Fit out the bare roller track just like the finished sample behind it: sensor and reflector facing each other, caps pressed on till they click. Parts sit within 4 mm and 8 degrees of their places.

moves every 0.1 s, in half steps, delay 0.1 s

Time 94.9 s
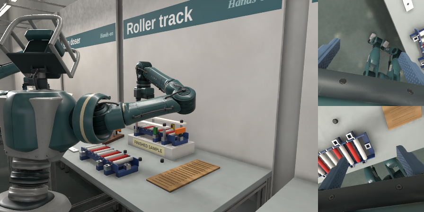C508 R485545518499600500553501415096e523522463 L331535570500600500600500500110e278512526

R584440490499516497500e489446447
R568462493501514498500e490460458
R546486495501510498500e497486473
R524502498e500498489
hold
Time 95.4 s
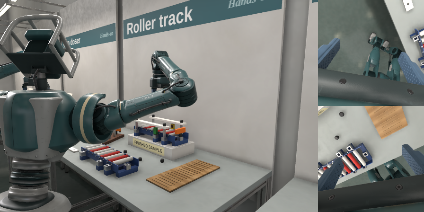C508 R502536516499600499543500410110e522514452 L331535570500600500600500500110e278512526

R502502501
hold
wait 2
B500501499
B500503494
B499507487
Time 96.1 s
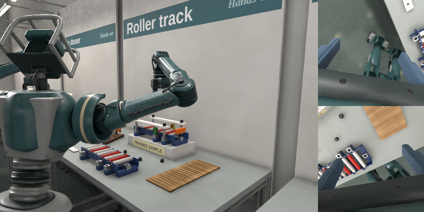C508 R503536516500600500543500410110e522514451 L331535570500600500600500499110e278512527

B499511478
B499515470
B499519463
B499523456
B499527449
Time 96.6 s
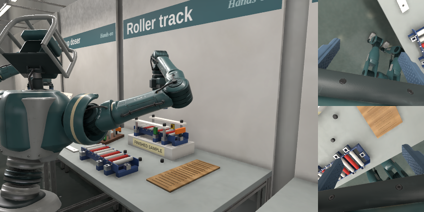C508 R501536506499600500534500406110e512514439 L336535577500600500599500489110e278512541

B499530443
B499533438
B500535433
B500537429
B499538427
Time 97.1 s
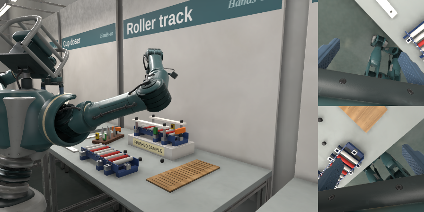C508 R493536486499600500513500401110e488514417 L347535592500600500595500468110e284512570

B499539425
B500540423
B500540422
B500540423
B499539425
